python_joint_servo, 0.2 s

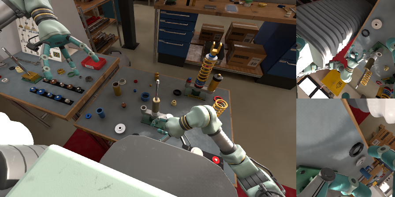R joints 31 18 -50 112 -142 103 105, 333 63 792, -23 64 -74, -25 69 68, 70, tips 0 28 102, 43 25 146, -44 25 146. L joints 108 75 -91 92 -100 148 30, 335 379 1105, -37 -56 -74, 40 62 -68, 142, tips 0 82 147, 71 -41 147, -71 -41 147. Torso joints 334. Base. Head 19 51. Camera 96 28 1366, 59 21 -78, 33 -94 0
right.servo_j([0.549, 0.314, -0.871, 1.952, -2.478, 1.790, 1.829])
right.gripper.move(0.070)
right.move_thumb(0.000, 0.028, 0.102)
right.move_index(0.043, 0.025, 0.146)
right.move_middle(-0.044, 0.025, 0.146)
left.servo_j([1.892, 1.313, -1.590, 1.606, -1.747, 2.584, 0.518])
left.gripper.move(0.142)
left.move_thumb(0.000, 0.082, 0.147)
left.move_index(0.071, -0.041, 0.147)
left.move_middle(-0.071, -0.041, 0.147)
torso.move(0.334)
base.move(0.000, 0.000, 0.000)
head.move(0.340, 0.889)

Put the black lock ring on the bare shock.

right.servo_j([0.551, 0.254, -0.915, 1.904, -2.507, 1.772, 1.827])
right.gripper.move(0.071)
right.move_thumb(0.000, 0.029, 0.101)
right.move_index(0.044, 0.026, 0.146)
right.move_middle(-0.044, 0.026, 0.146)
left.servo_j([1.892, 1.313, -1.591, 1.606, -1.748, 2.585, 0.516])
head.move(0.337, 0.889)
